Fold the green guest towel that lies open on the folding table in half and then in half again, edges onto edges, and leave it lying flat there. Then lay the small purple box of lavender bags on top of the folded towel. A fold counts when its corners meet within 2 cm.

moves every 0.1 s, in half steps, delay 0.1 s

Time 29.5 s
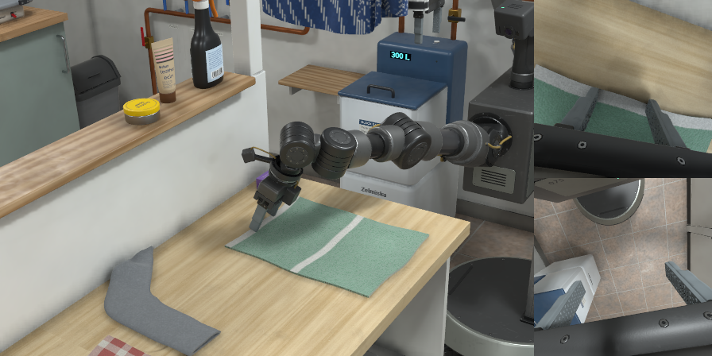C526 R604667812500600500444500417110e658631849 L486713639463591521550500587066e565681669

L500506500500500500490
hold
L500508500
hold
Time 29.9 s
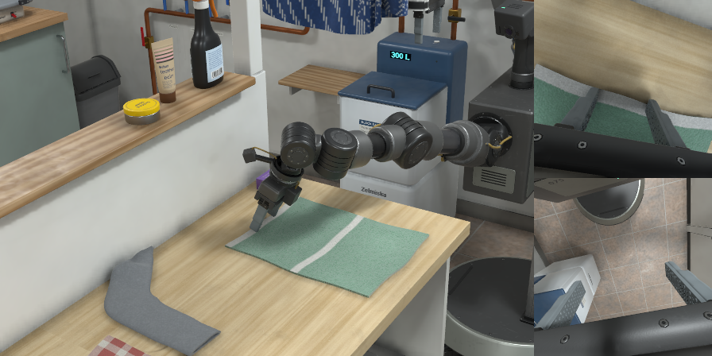C526 R604667812500600500444500417110e658631849 L486713639463590521550500587062e566681668

L499508498499500498497
hold
L498508499500500500490
hold
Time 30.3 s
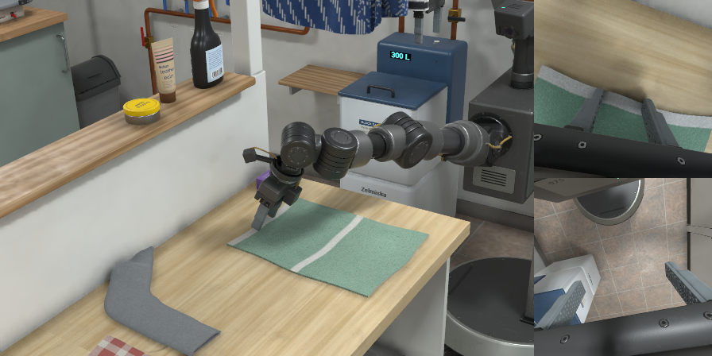C526 R604667812500600500444500417110e658631849 L486713640463591521550500587047e566681668

L498510499
hold
L499510498501500498490
hold
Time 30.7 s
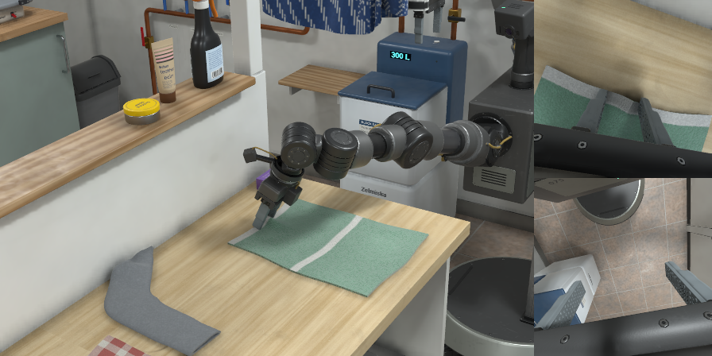C526 R604667812500600500444500417110e658631849 L486713639463590521550500587037e566681668

L498510499499500498497
hold
L498510499500500500490
hold
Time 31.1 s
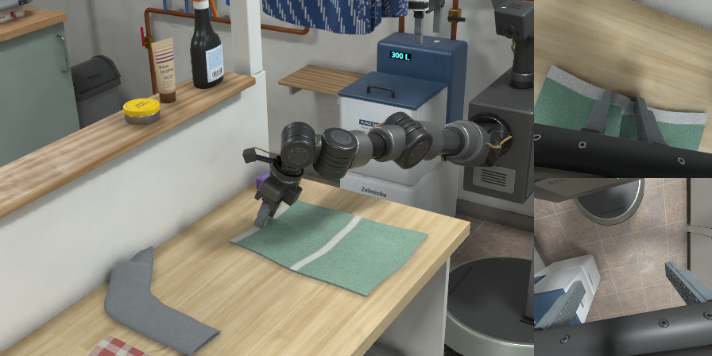C526 R604667812500600500444500417110e658631849 L486713640463591521550500587025e566681668

L498508499
hold
L498510499499500498490
hold
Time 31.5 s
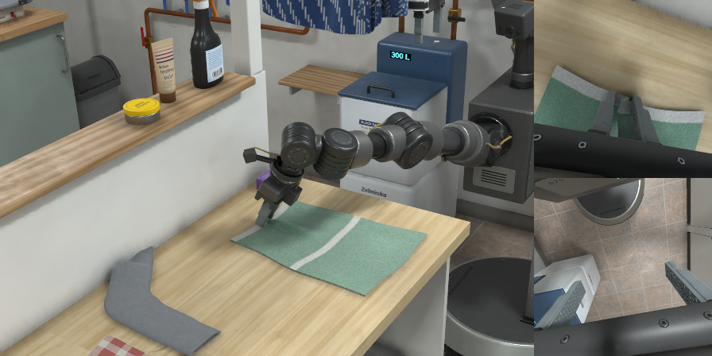C526 R604667812500600500444500417110e658631849 L486713639463590521550500587017e566681668

L498510499500500500497
hold
L498508499500500500494
L498510499499500498494
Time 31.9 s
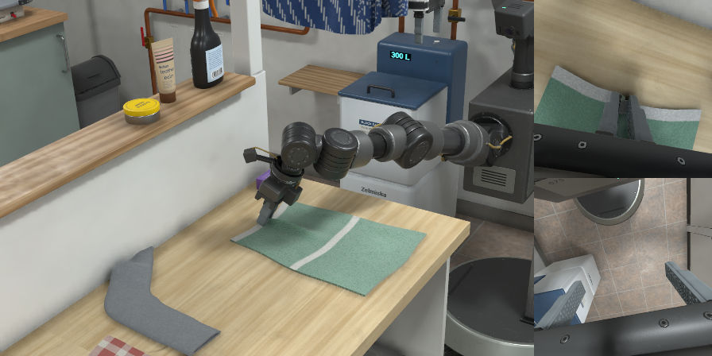C526 R604666812500600500444500417110e658631849 L486713640463590521550500587006e566681668

hold
hold
hold
L498508499500500500490
hold
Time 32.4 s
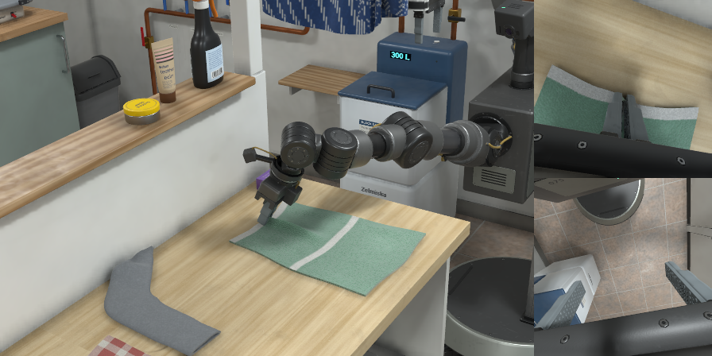C526 R604666812500600500444500417110e658631849 L486713640463591521550500587004e566681668

L497510497
hold
L498510499
hold
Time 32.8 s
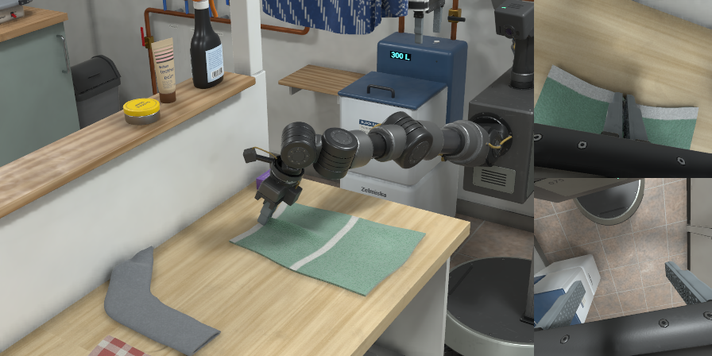C526 R604666812500600500444500417110e658631849 L486713640463590521550500587004e566681668

hold
L498484499491502498500
L497458497481502497500
L498432499475504499500
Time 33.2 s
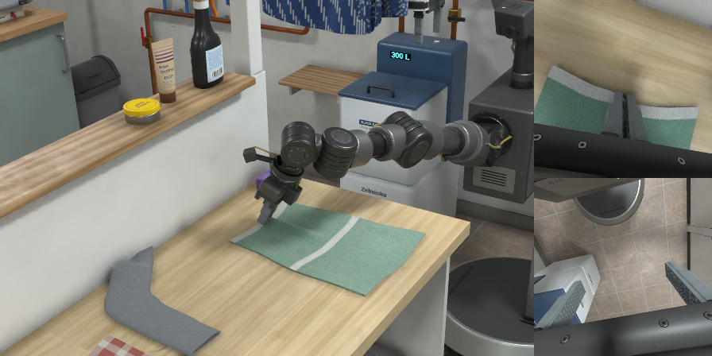C526 R604667812500600500444500417110e658631849 L486713639464591520550502587004e566680669

L502418499471504500500
L505418496469502500500e494466531
L507420494468502503500e499468525
L510426499468504505500
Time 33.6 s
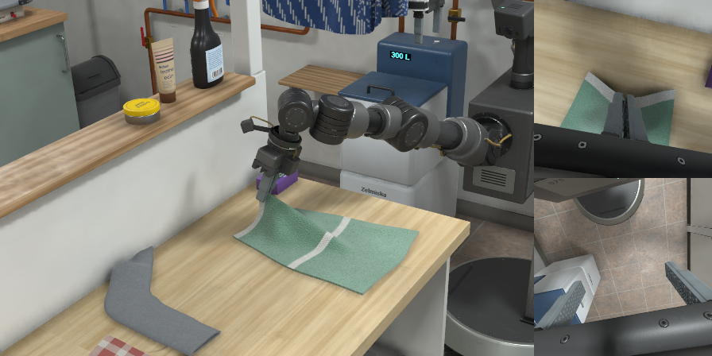C526 R604666812500600500444500417110e658631849 L486697639465594502552518583004e564673675

L517434508470506504500
L527474530487512499500
L536516550504516493500
L538546556511518489500
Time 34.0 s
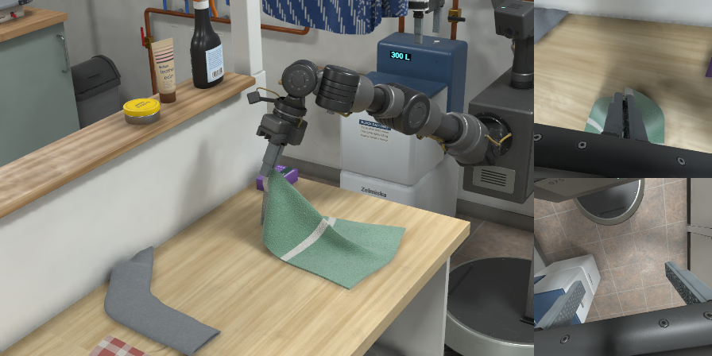C526 R604667812500600500444500417110e658631849 L489685641463592486555534576004e566665679

L537552558514520490500e512474515
L535554561516520491500e507448550
L537552560517520493500e500430585
L543546559514518496500e493432603
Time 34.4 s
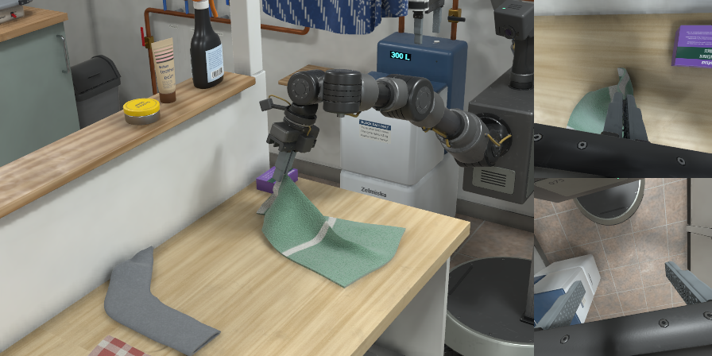C526 R603666811500600500444500417110e658631849 L497697654468595501568523569004e568654689

L546544556512518499500e495452595
L548540553511518501500e501462579
L552540552509520502500e510464566
L557532551506520500500e518464557
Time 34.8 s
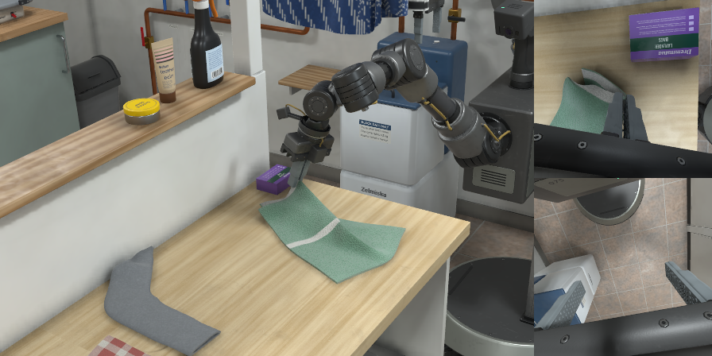C526 R603667811500600500444500417110e658631849 L506706666468594512577518561004e568645707

L561524550504520499500e525466547
L560520544504518499500e529470538
L551516536504514499500e526476528
L532510520502510499500e517484516
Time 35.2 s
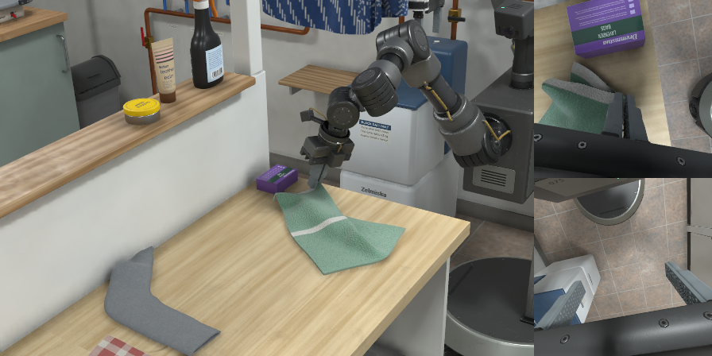C526 R604667812500600500444500417110e658631849 L518711675469593519584517551004e573639716

hold
hold
hold
hold
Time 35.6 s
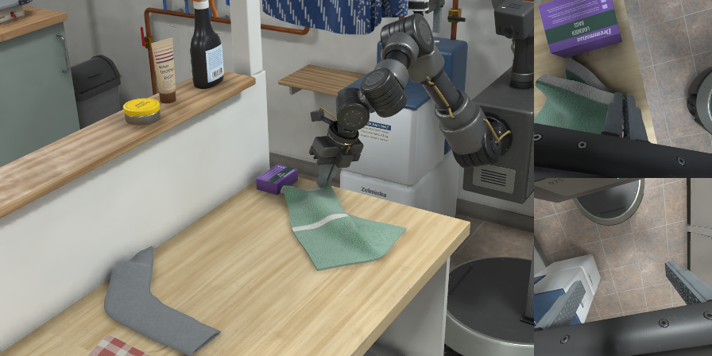C526 R604667812500600500444500417110e658631849 L521712677470593520586517549004e574638717

hold
L501500502500500500526
hold
hold
hold
